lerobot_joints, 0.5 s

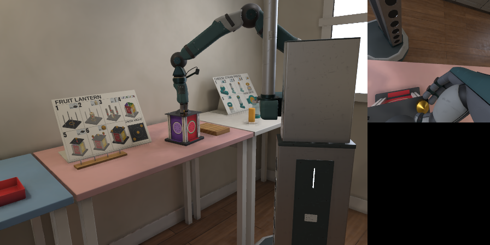R joints -95 41 83 56 -98, 44 555 180, 58 14 -80, -78 -19 -60, 29, tips 15 25 124, 21 69 126, 4 69 125. Torso joints 691. Base. Camera -1225 225 437, 94 25 -24, 25 -97 -4
{"j1.pos": -95.4, "j2.pos": 41.1, "j3.pos": 83.5, "j4.pos": 55.5, "j5.pos": -98.4, "grip.pos": 30, "thumb_x.pos": 15.2, "thumb_y.pos": 25.4, "thumb_z.pos": 124.1, "index_x.pos": 20.8, "index_y.pos": 69.3, "index_z.pos": 125.5, "middle_x.pos": 3.7, "middle_y.pos": 69.0, "middle_z.pos": 125.4, "t1.pos": 690.5, "forward.pos": 0.0, "left.pos": 0.0, "turn_left.pos": 0.0}

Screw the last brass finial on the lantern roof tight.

{"j1.pos": -93.9, "j2.pos": 35.7, "j3.pos": 93.4, "j4.pos": 51.0, "j5.pos": -156.5, "grip.pos": 30, "thumb_x.pos": 15.2, "thumb_y.pos": 25.5, "thumb_z.pos": 124.3, "index_x.pos": 20.6, "index_y.pos": 69.6, "index_z.pos": 125.5, "middle_x.pos": 3.7, "middle_y.pos": 69.7, "middle_z.pos": 124.7, "t1.pos": 690.5, "forward.pos": 0.0, "left.pos": 0.0, "turn_left.pos": 0.0}
